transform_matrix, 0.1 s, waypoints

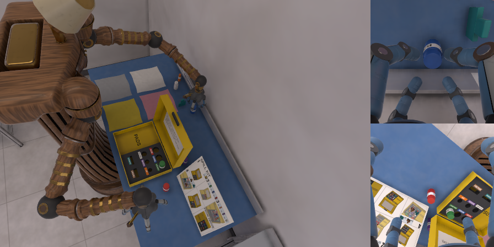R 268 -658 1139, 0 0 -100, 0 100 0, 195, tips 0 -110 179, 109 0 179, 0 109 179, -109 0 179. L 766 68 939, 0 0 -100, -82 58 0, 63, tips 0 41 179, 41 0 179, 0 -41 179, -41 0 179. Base. Camera 289 -859 2392, 21 46 -86, 97 -24 11
right matrix: -1.000 0.000 -0.002 0.268 0.000 1.000 0.002 -0.658 0.002 0.002 -1.000 1.139; gripper: 0.195; thumb: 0.000 -0.110 0.179; index: 0.109 0.000 0.179; middle: 0.000 0.109 0.179; ring: -0.109 0.000 0.179
left matrix: -0.577 -0.817 0.001 0.766 -0.817 0.577 0.000 0.068 -0.001 0.000 -1.000 0.939; gripper: 0.063; thumb: 0.000 0.041 0.179; index: 0.041 0.000 0.179; middle: 0.000 -0.041 0.179; ring: -0.041 0.000 0.179
base: 0.000 0.000 0.000

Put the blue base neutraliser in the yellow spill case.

right matrix: -1.000 0.000 -0.001 0.267 0.000 1.000 0.001 -0.658 0.001 0.001 -1.000 1.140
left matrix: -0.577 -0.817 0.002 0.767 -0.817 0.577 0.001 0.068 -0.002 -0.001 -1.000 0.920; gripper: 0.062; thumb: 0.000 0.040 0.179; index: 0.041 0.000 0.178; ring: -0.040 0.000 0.179
